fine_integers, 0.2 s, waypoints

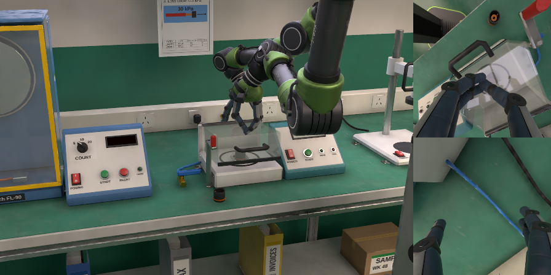R 569 -400 95, 0 0 -100, 100 0 0, 126, tips 0 -75 146, 12 74 147, -12 74 147. L 419 -117 176, 0 0 -100, 100 8 0, 0, tips 0 3 144, 12 -2 145, -12 -3 146. Camera -149 1103 636, 47 -81 -34, -87 -50 0
56872,-39988,9472,-22202,-22198,19,12610,0,-7483,14560,1151,7361,14675,-1151,7361,14675,41921,-11700,17583,21251,23101,-8,0,0,320,14382,1152,-197,14541,-1151,-275,14576

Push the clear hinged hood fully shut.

56861,-39971,9483,-22212,-22210,19,12610,0,-7483,14560,1151,7360,14675,-1151,7360,14675,41848,-11679,16413,21237,23086,-16,0,0,-618,13889,1151,484,14230,-1151,508,14229
